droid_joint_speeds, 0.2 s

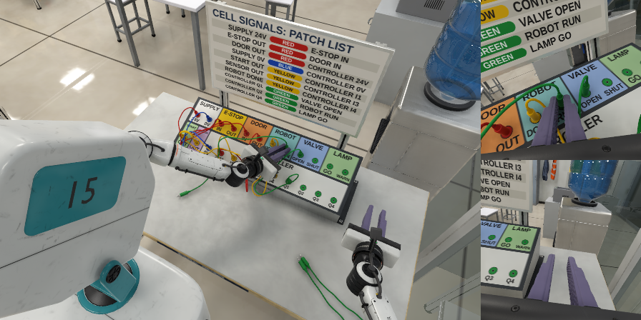R joints 105 85 -122 116 5 -31 -92, 589 -411 178, 94 0 -34, 0 -100 0, 23. L joints 92 -2 -124 65 17 -41 -77, 732 -75 122, 90 -26 -35, -32 -94 -13, 11. Torso joints 343. Base. Camera 15 -273 981, 55 29 -79, 47 -88 0

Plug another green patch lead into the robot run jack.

[0.03, 0.07, 0.01, 0.08, 0.03, -0.03, -0.07, 0.82, 0.19, 0.18, 0.19, 0.45, 0.06, -0.27, -0.14, 1.00, -0.002, 0.000, 0.000, 0.00]
